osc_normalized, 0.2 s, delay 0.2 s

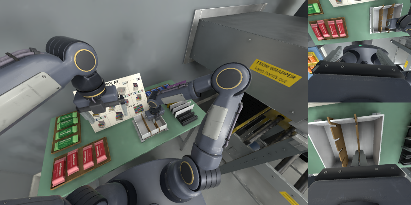R 399 -124 928, 4 0 -100, 19 -98 0, 2. L 300 81 1211, 0 0 -100, 0 -100 0, 110. Base. Camera 48 -21 1533, 64 -18 -75, -27 -96 0

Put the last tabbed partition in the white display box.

[0.000, 0.000, -0.005, 0.000, 0.000, 0.000, 1.00, 0.000, 0.000, 0.000, 0.000, 0.000, 0.000, -1.00, 0.000, 0.000, 0.000]
